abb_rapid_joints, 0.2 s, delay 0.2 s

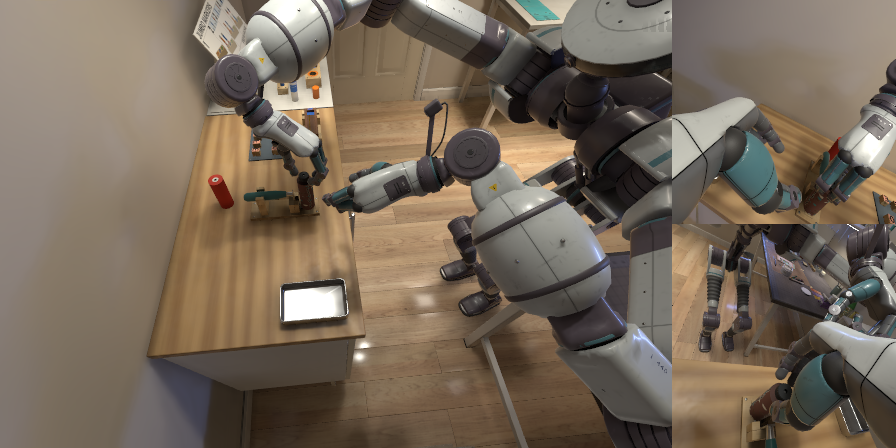R joints 153 24 -121 67 -25 95 73, 788 -106 1014, 0 -2 -100, -77 63 -1, 32, tips 22 32 153, 34 84 154, 9 85 154. L joints 123 48 -69 129 48 -77 125, 728 23 1077, 35 -68 -64, -89 -46 0, 36, tips 22 -20 154, 21 -97 155, 8 -55 93. Torso joints 279. Base. Camera 857 422 1556, -15 -55 -82, -96 29 -2
T_ROB_R: MoveAbsJ [153.0,24.1,-121.3,66.7,-25.2,94.9,73.1], vmax, fine, tool0;
T_ROB_R: g_MoveTo 31.9;
T_ROB_R: Set_thumb [21.7,32.1,153.5];
T_ROB_R: Set_index [33.7,84.2,154.4];
T_ROB_R: Set_middle [9.0,84.6,154.0];
T_ROB_L: MoveAbsJ [122.5,48.3,-68.7,128.7,48.1,-76.5,124.9], vmax, fine, tool0;
T_ROB_L: g_MoveTo 35.6;
T_ROB_L: Set_thumb [21.5,-19.7,153.5];
T_ROB_L: Set_index [21.2,-96.9,155.0];
T_ROB_L: Set_middle [8.3,-54.5,92.8];
Set_torso [279.1];
Set_base [0.0,0.0,0.0];

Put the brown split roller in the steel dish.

T_ROB_R: MoveAbsJ [152.0,26.8,-118.5,68.6,-26.0,91.3,78.9], vmax, fine, tool0;
T_ROB_R: Set_thumb [21.8,32.1,153.5];
T_ROB_R: Set_index [33.9,84.6,155.1];
T_ROB_R: Set_middle [9.4,84.6,154.0];
T_ROB_L: MoveAbsJ [122.5,48.2,-68.8,128.6,48.0,-76.6,124.9], vmax, fine, tool0;
T_ROB_L: g_MoveTo 36.0;
T_ROB_L: Set_thumb [21.5,-19.4,153.5];
T_ROB_L: Set_index [21.0,-97.0,155.0];
T_ROB_L: Set_middle [8.2,-54.6,92.2];
